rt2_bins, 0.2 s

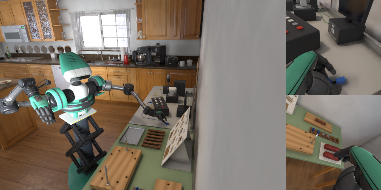R 407 -435 420, 0 0 -100, 100 0 0, 96, tips 15 -12 123, 21 106 124, 4 106 125, -13 107 122, -28 104 102. L 650 452 38, 62 17 -77, 26 -97 0, 13, tips 15 -27 124, 15 -67 125, 7 -43 74, -10 -40 66, -21 -40 59. Base. Camera 1371 -801 899, -57 73 -38, 80 60 -3

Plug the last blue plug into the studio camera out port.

0 128 128 128 128 128 128 0 128 128 128 128 128 128 128 128 128 128 128 128 128 128 128 133 131 120 128 128 128 219 128 128 128 128 128 128 128 128 128 128 128 128 128 128 128 128 128 128
